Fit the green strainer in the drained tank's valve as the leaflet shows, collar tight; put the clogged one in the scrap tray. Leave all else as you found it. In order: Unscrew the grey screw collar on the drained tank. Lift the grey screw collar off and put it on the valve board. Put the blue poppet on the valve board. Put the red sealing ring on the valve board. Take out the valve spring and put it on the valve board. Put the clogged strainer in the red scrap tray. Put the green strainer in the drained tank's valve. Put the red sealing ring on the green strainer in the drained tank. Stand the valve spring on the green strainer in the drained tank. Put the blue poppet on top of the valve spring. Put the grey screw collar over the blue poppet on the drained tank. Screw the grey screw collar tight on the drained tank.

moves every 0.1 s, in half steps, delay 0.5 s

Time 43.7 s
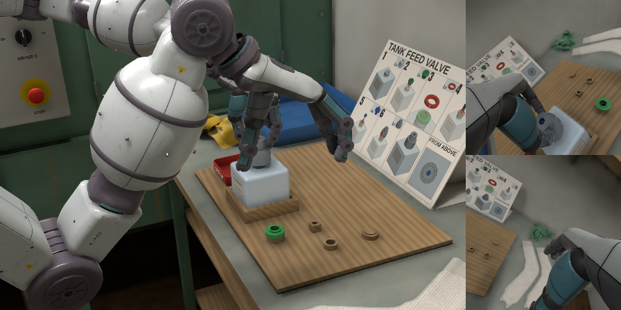C526 R513605461500600499598500517119t521487652i530630654m506630655e421640449 L504642561500600499400500498017t521469653i523418655m509444579e377564613

L500500500504400504500
L500502498504412504500t502487497i501512497e586558451
L500500500504432504500t501494499i501505499
L498500500504452504500t501500500i500499500
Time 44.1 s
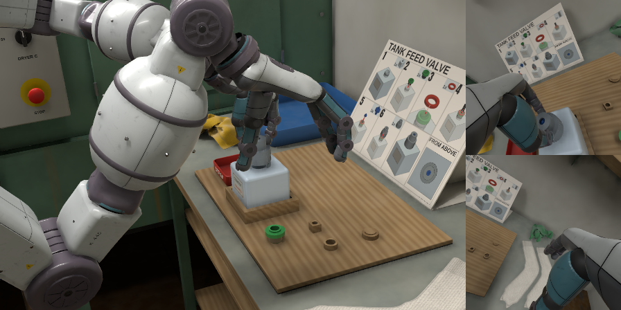C526 R513605461500600499598500517119t521487652i530630654m506630655e421640449 L504642561501600498422499438017t521469653i523418655m509444579e384573610

L498500500504472504500t501500500
L500502500502488504500t501500500i500499500
Lt501501500i500499500
Lt501502500i500498500
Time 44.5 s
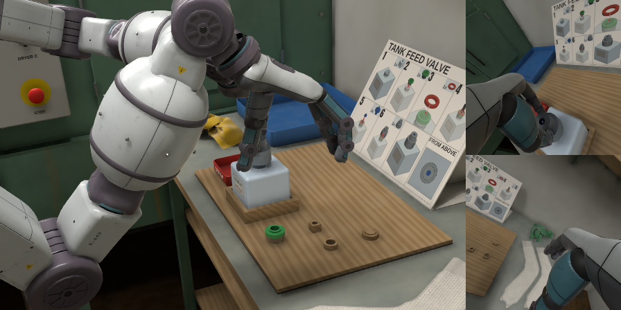C526 R513605461500600499598500517119t521487652i530630654m506630655e421640448 L504642561502600499480499402018t521469653i523418654m509444579e400586601

L500500500500518500500t500506500i499494500m500501503
L500500500500542500500t500507500i499492500m500501507e469470526
L498500502500564500500t500505500i499493500m500500507
L498500502498580500500t500502500m500500508
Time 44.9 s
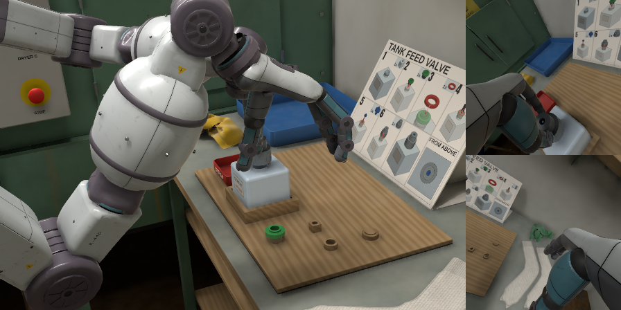C526 R513605461500600499598500517119t521487652i530630654m506630655e421640448 L504642561501600500497500400020t521471653i523416655m509444579e407591597

L500500500498594498500m500500507e416436549
L500498500498602498500m500500506
L500498500496604498500
L500498500494600496500t500499500
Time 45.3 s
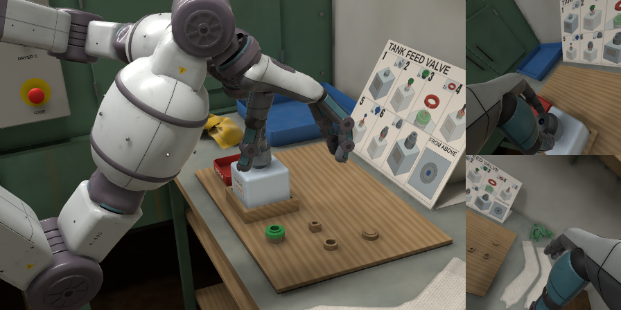C526 R514605461500600499598500517119t521487652i530630654m506630655e421640448 L504642561500600501477500403029t521477653i522409655m509446584e404588599

L498498500494590496500
L498498500496576496500
L500500500496568498500e481462511
L502500500496564498500
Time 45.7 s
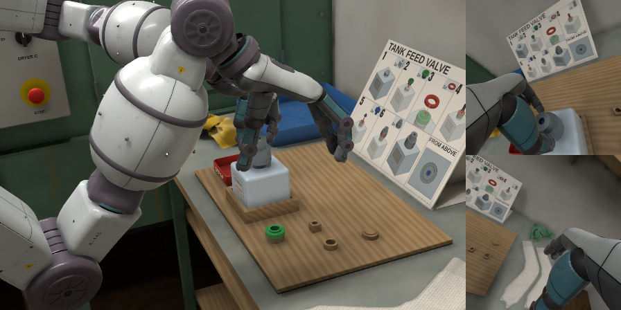C526 R513605461500600499598500517119t521487652i530630654m506630655e421640449 L504642561499600502420500440031t521478653i522407655m509445592e389576608

L502498502496562498500
L500498502496560500500
L502498502496560500500
L502498500496560500500
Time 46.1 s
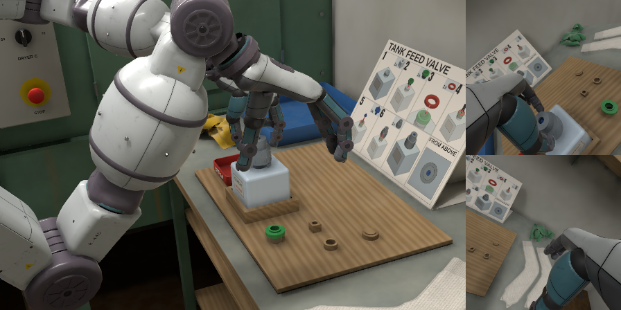C526 R513605461500600499598500517119t521487652i530630654m506630655e421640449 L504642561499600501400499499031t521477653i522407655m509445593e378566613

L502500498498562500500e530508494
L502498498498566500500
L502498498498570500500
L500500498498574500500
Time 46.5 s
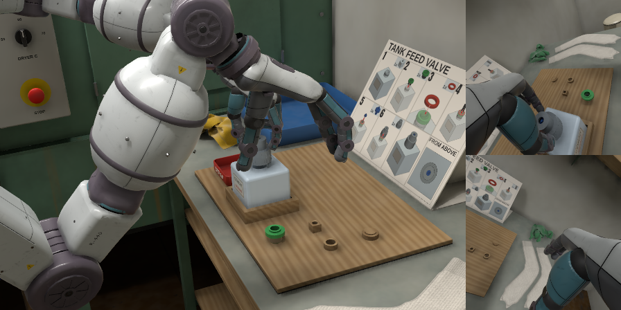C526 R513605461500600499598500517119t521487652i530630654m506630655e421640449 L504642561500600501410499544031t521477653i522407655m509445593e378562614

L500500498498574500500
L502498498498560502500
L502500498500542502500
L500500500500522502500
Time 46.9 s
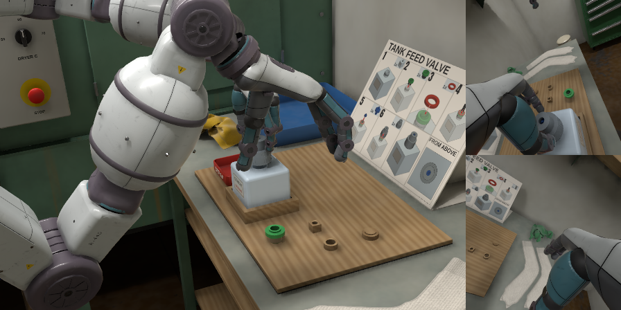C526 R513605461500600499598500517119t521487652i530630654m506630655e421640449 L504642561500600500440500580031t521477653i522407655m509445593e384564613

L500500500500508502500
hold
hold
Lt500497500i500502500
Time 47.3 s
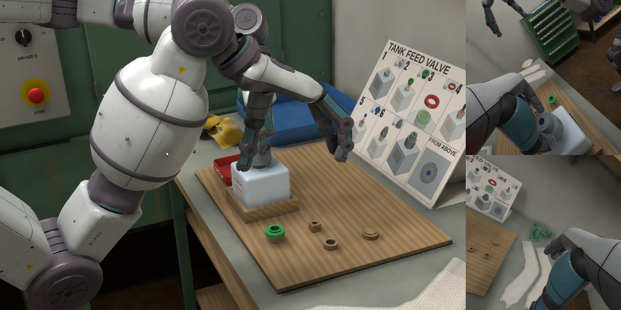C526 R514605461500600499598500517119t521487652i530630654m506630655e421640448 L504642560501600499483501599031t521477653i522407655m509445593e394570609

Lt500495500i500505500
Lt500495500
Lt500495500i501505500
Lt500495500i501505500
Lt500495500i501505500
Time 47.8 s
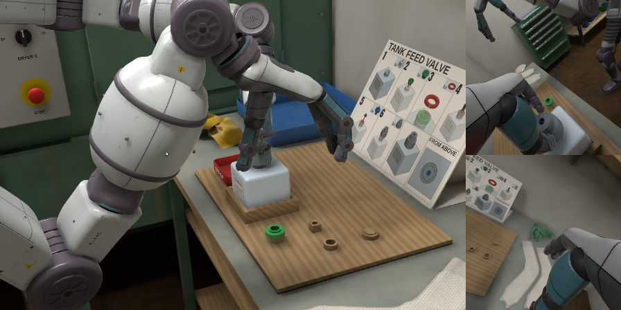C526 R513605461500600499598500517119t521487652i530630654m506630655e421640449 L504642560500600499490501599031t521477653i522407655m509445593e398571608

Lt500500499i500504500
Li500504500
L500500500500496500500t500498500i500501500
L500500500500476500500t501492499i501505499m500500499
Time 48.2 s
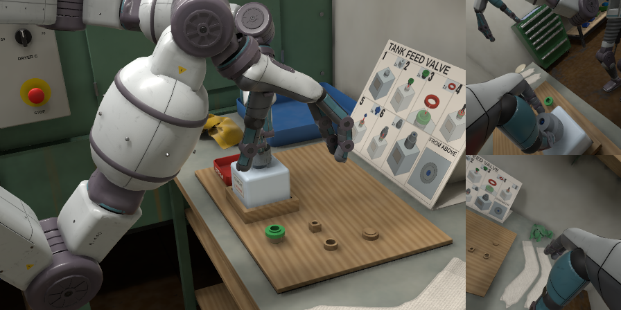C526 R513605461500600499598500517119t521487652i530630654m506630655e421640449 L504642560500600499490501599023t522472654i522412655m509445593e398571608

L500500500502452500500t501486498i501510498m500501496
L498500502500432500500t501484497i501513497
L498500502500420500500m500500496
L500500502500424498500i502515496m500500496
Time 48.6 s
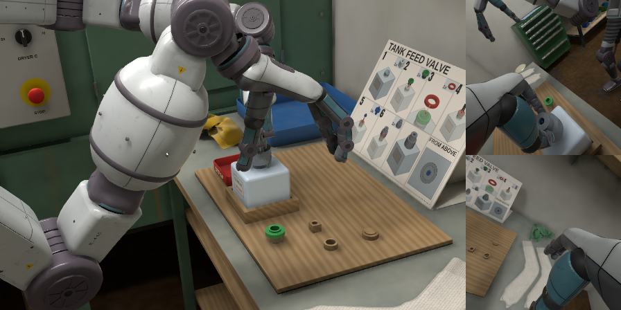C526 R513605461500600499598500517119t521487652i530630654m506630655e421640449 L504642560500600499490501599019t521471653i523417655m509445593e398571608

L500500500500432498500m500500496
L500502500500436500500m500500496
L498502500500438500500
L498500502502438500500t502485496i502514496m500500496
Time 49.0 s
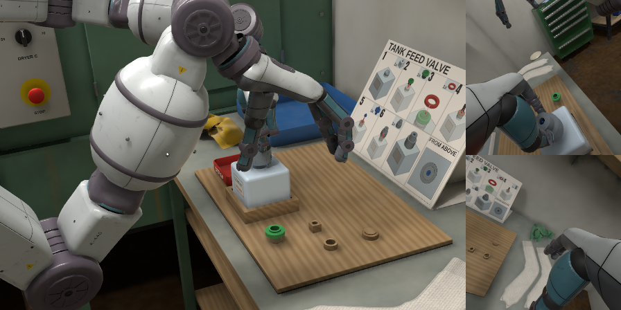C526 R513605461500600499598500517119t521487652i530630654m506630655e421640449 L504642560499600500459500591017t521468653i523417655m509446589e390569610

L498502500502438500500
L500502500502438500500m500500497
L500500500502436500500m500499498
L500500502502432500500
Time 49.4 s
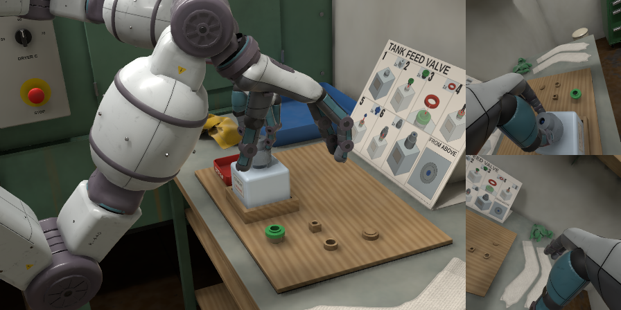C526 R513605461500600499598500517119t521487652i530630654m506630655e421640449 L504642561499600499419500558016t521468653i523417655m509446585e380564613

L500500502502428500500
L500500500502416502500
L500502500502402502500
L500502500504394502500e582564466
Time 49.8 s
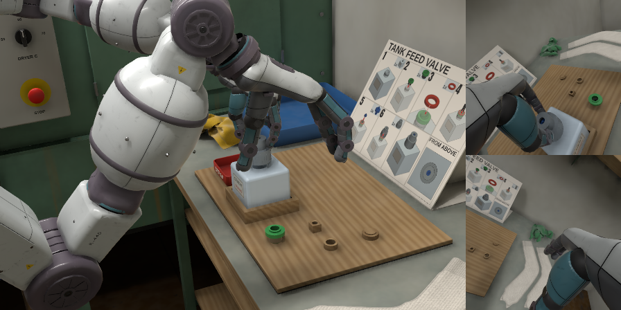C526 R513605461500600499598500517119t521487652i530630654m506630655e421640449 L504642561500600499401500517016t521468653i523416655m509446581e377563614

L500502500504392504500
L500500500504400504500
L500502498504412504500t500488497i502513497m500500499e586558451
L500502498504432504500t500495499i501505499
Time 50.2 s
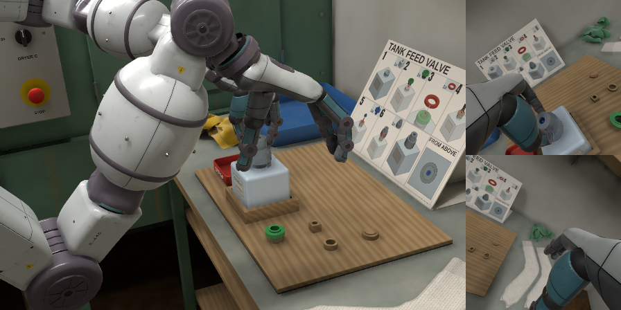C526 R513605461500600499598500517119t521487652i530630654m506630655e421640448 L504641561500600498407500463017t522467653i523416655m509445579e380569612

L500500500502450504500t501500500i500499500m500500501
L498500500502472504500t501500500m500500501
Lt501501500i500499500
L500502500502498502500i500499500
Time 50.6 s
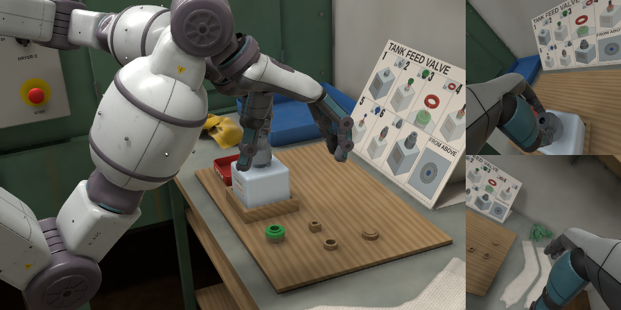C526 R513605461500600499598500517119t521487652i530630654m506630655e421639448 L504641561502600498459499409017t522468653i523417655m509445579e397583604

Lt501502500i500497500
L500500500500518500500t501505500i499494500m500501503
L500500500500540500500t501508500i499493500m500501507e469470526
L500500502500562500500t500506500m500501509
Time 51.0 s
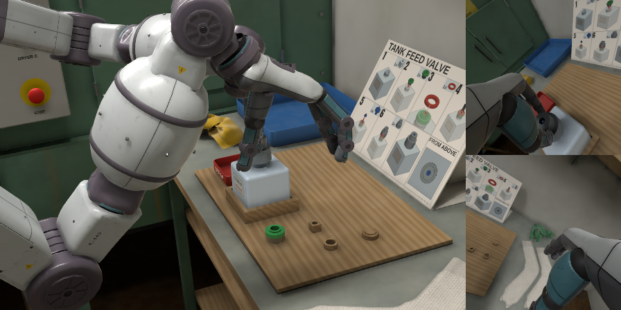C526 R513605461500600499598500517119t521487652i530630654m506630655e421639448 L504641561501600500496500400019t521469653i523416655m509445580e406590597

L500500502498580500500t499503500i499497500m500500508
L498500500496594500500m499500506e416438549
L500498500496604498500
L500498500496604496500
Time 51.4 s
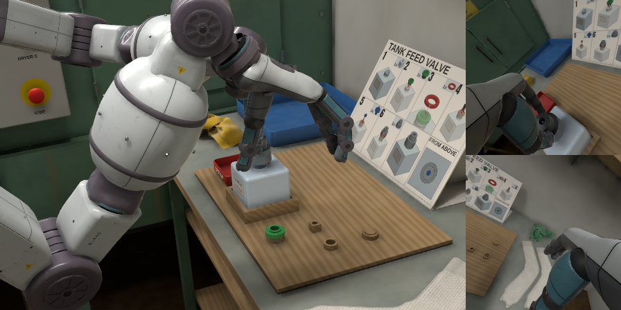C526 R514605461500600499598500517119t521487652i530630654m506630655e421639448 L504642561500600500492500400023t522472653i523412655m509445580e406589598

L500498500496600496500
L500498500496590496500e445444521
L500498500496576498500
L500498500494568498500m500499501
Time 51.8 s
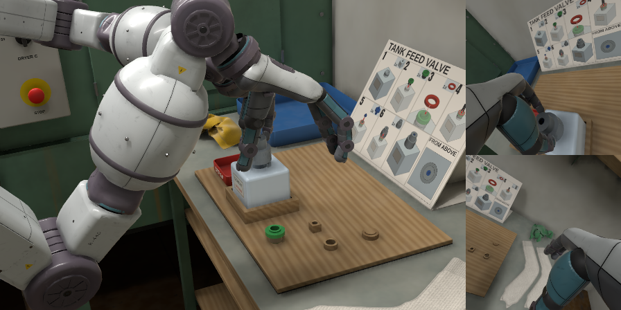C526 R513605461500600499598500517119t521487652i530630654m506630655e421639448 L504642561499600501440500420031t522478653i521407655m509446591e394579606

L500502500494564498500e490472507
L500498502496562498500
L502498502498560498500
L502500500496558500500
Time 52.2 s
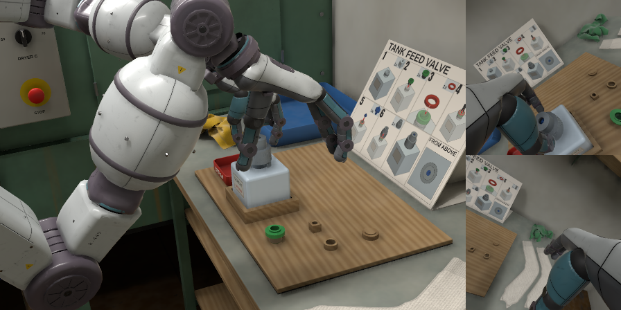C526 R513605461500600499598500517119t521487652i530630654m506630655e421640448 L504642561499600502402499480031t521478653i521407655m508446592e379567612

L502500500496560500500
L502498500498564500500
L500498498498566500500
L500498498498568500500
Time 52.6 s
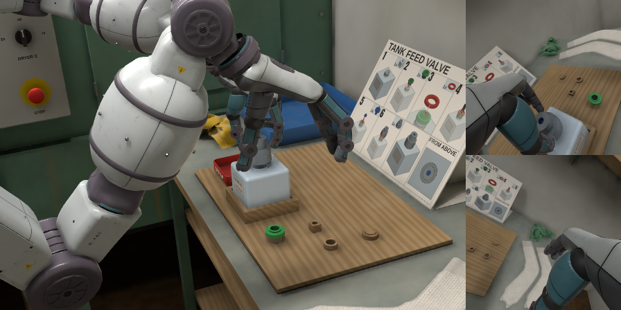C526 R513605461500600499598500517119t521487652i530630654m506630655e421640448 L504642561500600501404499528032t521478653i521406655m508445593e377562614

L502500498498574500500
L502500498498574502500
L502500498498560502500
L502500498500542502500
